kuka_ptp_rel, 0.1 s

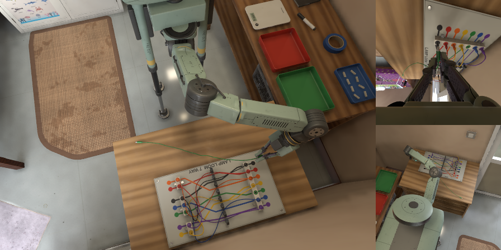R joints 9 115 -101 79 -83 109 -36, 758 180 146, 13 -50 -86, 98 19 3, 7. Torso joints 589. Base. Camera 851 -136 1038, -31 8 -95, 26 96 0

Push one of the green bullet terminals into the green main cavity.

PTP_REL {A1 -2.70, A2 -0.62, A3 -2.91, A4 -4.45, A5 -3.12, A6 0.41, A7 -4.32}
GRIP(0.0)
